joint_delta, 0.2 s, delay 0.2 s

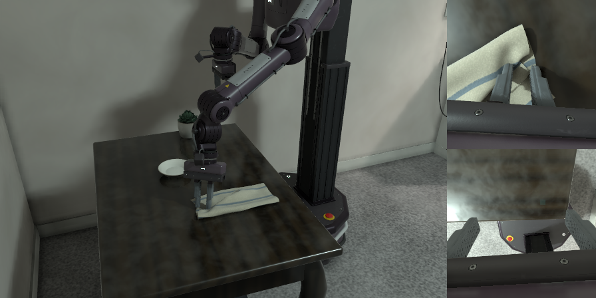R joints 8 -7 -45 102 2 -112 44, 369 67 175, 0 0 -100, 0 -100 0, 110. L joints 55 36 -71 29 -49 -22 127, 589 489 16, 17 25 -95, 82 -57 -1, 21. Torso joints 737. Camera 860 1414 680, -30 -84 -45, -94 35 -1

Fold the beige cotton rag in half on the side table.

R501499501499500499500500 L493506501505503507496491
